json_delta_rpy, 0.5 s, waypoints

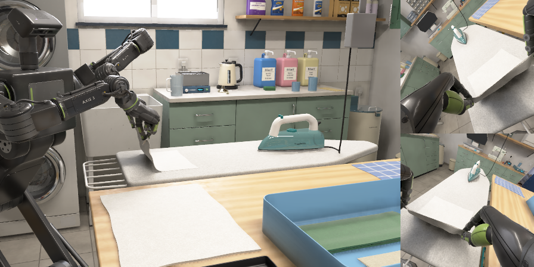R 488 57 124, -21 21 -96, 70 71 0, 0, tips 14 39 125, 17 52 126, 7 45 63, -10 43 56, -22 42 51. L 355 186 125, -2 1 -100, -70 -71 1, 0, tips 15 -37 125, 17 -50 125, 6 -45 63, -10 -43 56, -22 -42 51. Camera 1248 -1046 462, -44 87 -24, 89 45 1

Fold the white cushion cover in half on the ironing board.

{"right": {"position": {"x": 56.7, "y": 55.9, "z": -36.2}, "rotation": {"roll": 0.2, "pitch": 0.0, "yaw": 1.6}, "thumb": {"thumb_x": 2.8, "thumb_y": 24.9, "thumb_z": -10.1}, "index": {"index_x": 3.9, "index_y": -23.5, "index_z": -11.3}, "middle": {"middle_x": 0.0, "middle_y": -0.2, "middle_z": 0.6}, "ring": {"ring_x": 0.0, "ring_y": -0.5, "ring_z": 0.1}, "little": {"little_x": 0.5, "little_y": -0.1, "little_z": -0.3}}, "left": {"position": {"x": 55.4, "y": 47.6, "z": -37.4}, "rotation": {"roll": -0.6, "pitch": -1.1, "yaw": 1.6}, "thumb": {"thumb_x": 2.1, "thumb_y": -24.0, "thumb_z": -9.6}, "index": {"index_x": 4.7, "index_y": 22.4, "index_z": -11.0}, "middle": {"middle_x": 0.0, "middle_y": 0.2, "middle_z": 0.1}, "ring": {"ring_x": -0.1, "ring_y": -0.3, "ring_z": -0.1}, "little": {"little_x": 0.5, "little_y": 0.3, "little_z": 0.5}}}
